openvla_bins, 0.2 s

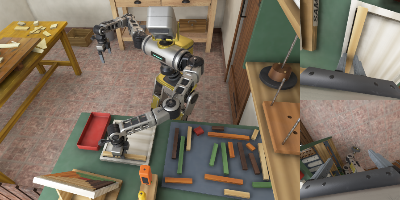R -319 -319 1550, 9 68 72, 27 -72 65, 110. L -139 290 1123, 12 69 72, 18 -72 67, 21. Base. Camera 1049, -8 -69 -72

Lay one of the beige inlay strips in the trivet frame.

128 128 128 128 128 128 255 129 130 130 128 130 128 28 128 128 128
